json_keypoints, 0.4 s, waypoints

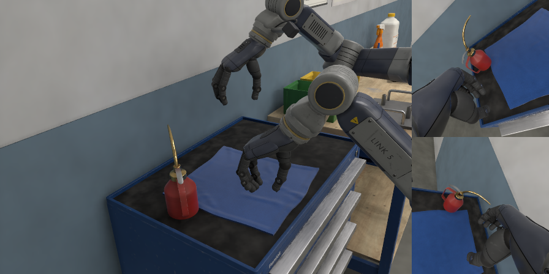R 538 -359 251, 0 -7 -100, 100 9 -1, 64, tips 15 8 124, 21 86 126, 4 87 125, -12 87 122, -27 88 110. L 536 -128 143, 0 0 -100, -80 60 0, 22, tips 15 -28 125, 21 -65 126, 4 -66 125, -12 -66 122, -28 -68 109. Camera 707 439 515, -9 -91 -41, -99 13 -6
{"right": {"points": [538.1, -350.3, 370.3, 496.0, -362.7, 251.0, 579.4, -355.0, 250.2], "thumb": [15.2, 7.8, 124.5], "index": [21.0, 86.3, 125.6], "middle": [4.0, 86.9, 125.3], "ring": [-12.4, 87.4, 121.7], "little": [-27.2, 87.9, 109.6]}, "left": {"points": [536.1, -128.6, 262.7, 518.5, -115.7, 142.8, 552.6, -141.0, 142.6], "thumb": [15.1, -27.9, 124.6], "index": [21.0, -64.8, 125.8], "middle": [4.1, -65.9, 125.5], "ring": [-12.5, -66.2, 121.7], "little": [-27.7, -68.4, 109.4]}}

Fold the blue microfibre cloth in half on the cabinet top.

{"right": {"points": [649.6, -273.2, 337.5, 609.3, -293.8, 218.5, 693.1, -281.2, 218.1], "thumb": [15.3, 6.9, 124.5], "index": [21.0, 86.6, 125.6], "middle": [4.0, 87.1, 125.3], "ring": [-12.5, 87.0, 121.7], "little": [-27.5, 89.3, 109.6]}, "left": {"points": [512.9, -167.3, 173.7, 499.1, -153.1, 53.7, 526.1, -181.9, 53.7], "thumb": [15.1, -29.6, 124.6], "index": [21.0, -64.1, 124.7], "middle": [4.1, -64.0, 125.5], "ring": [-12.5, -64.5, 121.7], "little": [-27.7, -67.3, 109.4]}}
